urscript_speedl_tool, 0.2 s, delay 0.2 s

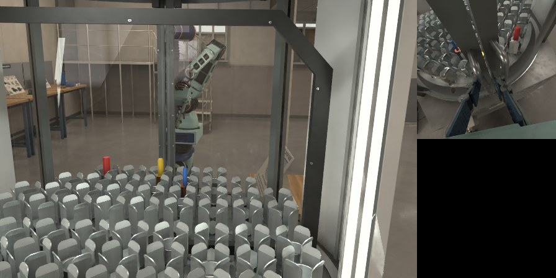R -156 316 1606, -17 70 -69, -97 0 23, 32. Base. Camera 779, 0 23 97, 100 -2 0

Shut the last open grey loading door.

speedl(in_tool([-0.052, 0.000, -0.104, 0.00, 0.00, 0.00]), a=5)
rq_move(192)
set_base([0.000, 0.000, 0.00])
